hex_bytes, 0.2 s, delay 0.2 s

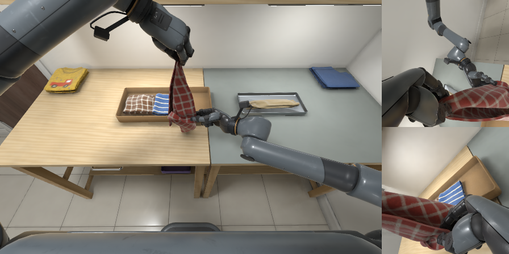R 12 469 377, -99 10 -5, 0 46 89, 0, tips 18 40 123, 24 55 124, 6 51 125, -14 43 56. L -35 258 423, 17 87 46, -91 -4 42, 0, tips 18 -45 121, 25 -59 125, 6 -53 123, -14 -43 56. Base. Head 0 54. Camera 651, 0 81 58, 100 0 0

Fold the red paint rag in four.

82A7D77A87F274E70BFFF80080080080080080080080080080080080082B8217DE75485E6BFFFF800800800800800800800800800800800800800800800800800
